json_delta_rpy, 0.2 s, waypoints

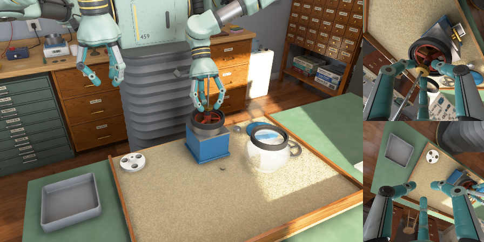R 498 -223 1137, 0 0 -100, -5 100 0, 36, tips 0 -26 147, 22 13 147, -22 13 147. L 451 65 970, 46 -5 -89, -88 11 -46, 38, tips 0 27 147, 24 -14 147, -23 -13 146. Base. Camera 1120 -246 1393, -80 26 -55, 33 94 -3

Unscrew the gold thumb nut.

{"right": {"position": {"x": 0.0, "y": 0.3, "z": 0.0}, "index": {"index_x": 0.4, "index_y": 0.1, "index_z": 0.1}, "middle": {"middle_x": -0.4, "middle_y": 0.1, "middle_z": 0.1}}, "left": {"position": {"x": 0.3, "y": 1.8, "z": 0.8}, "rotation": {"roll": -0.4, "pitch": -0.2, "yaw": -20.5}, "thumb": {"thumb_x": 0.0, "thumb_y": 0.1, "thumb_z": 0.0}, "index": {"index_x": 0.1, "index_y": 0.0, "index_z": -0.1}, "middle": {"middle_x": 0.0, "middle_y": -0.1, "middle_z": -0.1}}, "base": {"forward": 0.2, "left": -0.1, "turn_left": 0.0}}
